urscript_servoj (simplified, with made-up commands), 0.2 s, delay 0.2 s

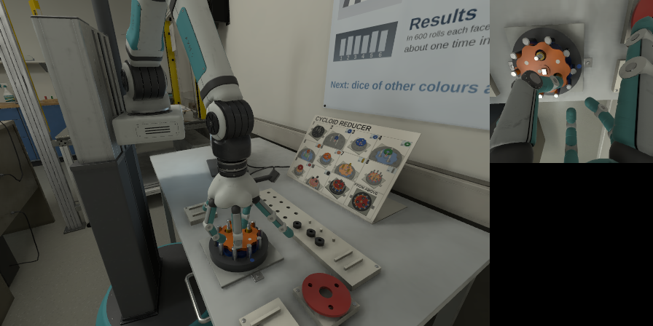R joints 67 37 114 0 30 68, 246 -439 110, 0 0 -100, -70 -71 0, 49, tips 0 -34 146, 111 -36 131, 19 26 146, -19 26 146, -111 -36 131. Torso joints 671. Base. Camera 162 -835 436, 25 90 -37, 96 -28 -3
servoj([1.1716, 0.6378, 1.9837, 0.0011, 0.5215, 1.1797])
rq_move(176)
set_thumb([0.000, -0.034, 0.146])
set_index([0.111, -0.036, 0.131])
set_middle([0.019, 0.026, 0.146])
set_ring([-0.019, 0.026, 0.146])
set_little([-0.111, -0.036, 0.131])
set_torso([0.671])
set_base([0.000, 0.000, 0.0000])

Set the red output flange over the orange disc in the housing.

servoj([1.1375, 0.6978, 1.8606, -0.0071, 0.5834, 1.0901])
rq_move(120)
set_thumb([0.000, -0.052, 0.146])
set_index([0.113, -0.037, 0.129])
set_middle([0.030, 0.041, 0.146])
set_ring([-0.030, 0.041, 0.146])
set_little([-0.112, -0.037, 0.130])
set_base([0.000, 0.000, 0.0001])
